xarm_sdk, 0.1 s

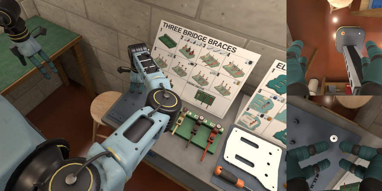R 551 -56 871, -1 0 -100, 91 42 -1, 15, tips 19 -16 109, 19 15 109, -19 16 109, -19 -15 109. L 318 251 1047, 0 0 -100, 0 -100 0, 112, tips 19 66 131, 19 -66 131, -19 -66 131, -19 66 131. Base. Camera 93 -344 1553, 51 29 -81, 52 -86 2
right.set_servo_cartesian([550.6, -56.4, 870.6, -179.7, 0.0, 114.6])
right.set_gripper_position(113)
right.move_thumb(18.6, -15.7, 109.3)
right.move_index(18.6, 15.3, 109.1)
right.move_middle(-18.6, 16.0, 109.0)
right.move_ring(-18.6, -15.1, 108.9)
left.set_servo_cartesian([318.4, 250.8, 1046.8, 179.9, 0.1, 0.0])
left.set_gripper_position(850)
left.move_thumb(18.6, 66.1, 131.0)
left.move_index(18.6, -66.1, 131.0)
left.move_middle(-18.6, -66.1, 131.0)
left.move_ring(-18.6, 66.1, 131.0)
base.move(0.0, 0.0, 0.0)

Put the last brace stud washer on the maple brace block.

right.set_servo_cartesian([551.1, -56.7, 864.0, -179.7, 0.0, 114.6])
right.set_gripper_position(114)
right.move_thumb(18.6, -15.5, 109.0)
right.move_index(18.6, 15.4, 108.9)
right.move_middle(-18.6, 15.5, 108.8)
right.move_ring(-18.6, -15.6, 108.8)
left.set_servo_cartesian([318.3, 250.8, 1046.8, 180.0, 0.1, 0.0])
base.move(0.0, -0.1, 0.0)
